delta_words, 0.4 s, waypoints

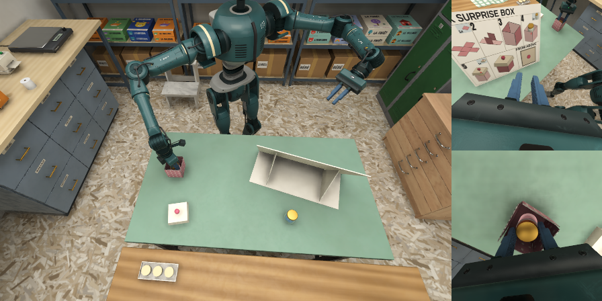R -276 882 492, 7 100 6, 66 0 -75, 44. L 444 638 665, -64 64 -42, -55 1 84, 20. Base. Camera 1805, -2 84 54, 100 3 0

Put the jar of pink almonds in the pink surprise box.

R right 1 near 1 open 6 L right 0
